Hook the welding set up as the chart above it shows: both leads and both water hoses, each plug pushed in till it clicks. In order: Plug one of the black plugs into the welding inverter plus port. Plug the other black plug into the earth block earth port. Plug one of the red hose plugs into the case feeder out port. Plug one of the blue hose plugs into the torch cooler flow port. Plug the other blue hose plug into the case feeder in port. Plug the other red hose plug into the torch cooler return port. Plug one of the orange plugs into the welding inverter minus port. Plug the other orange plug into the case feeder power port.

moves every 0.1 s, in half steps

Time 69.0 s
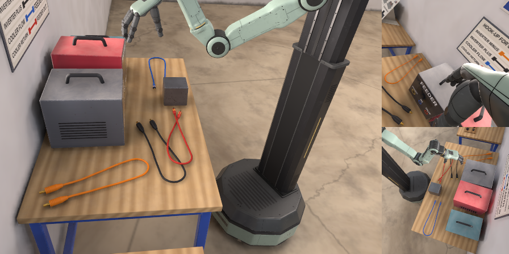C538 R463625554500600500415500448115t519487648i527625649m505626650r484626645e538636575

hold
Rm500498500
Ri497500500m500477498r500488501
Ri495500500m501448482r500451492
Ri493500499m502436455r502430465
Rm502454450r503441438
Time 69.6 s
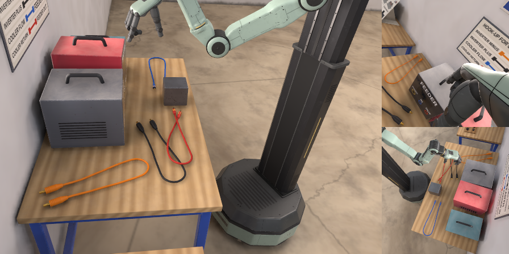C538 R463625554500600500415500448086t519487647i521622649m506562618r484562624e538636575

Rm502480465r504473445
Rm501496486
Rm500498492r500500491
Rm500500494
B500500502
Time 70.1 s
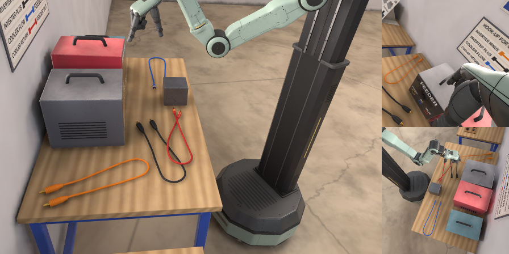C538 R463625554500600500415500448080t520487647i520621650m508552590r487548580e538636575

B500500507
B500500514
B500500521
R500500497 B500500528
B500500534
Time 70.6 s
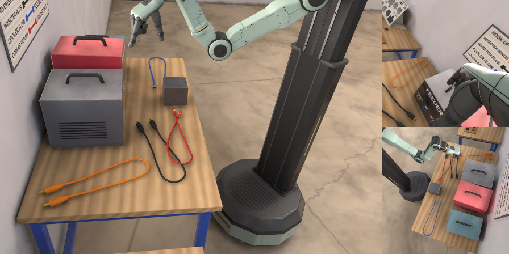C538 R466626541500600500419500442081t520487647i520621650m508553590r487548580e539636568

R500500497 B500500540
B500500545
B500500550
R502498499 B500500554
B500500558
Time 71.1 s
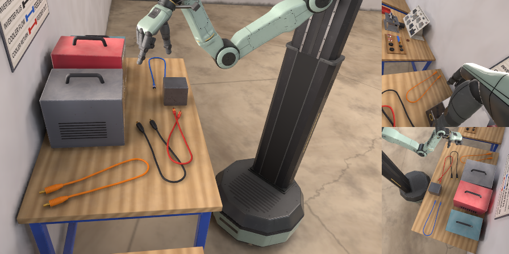C538 R478625508500600500431500427081t520487647i520621650m508553590r487548580e544636550

R502500499 B500500562
B500500564
B500500565
B500500566
B500500566
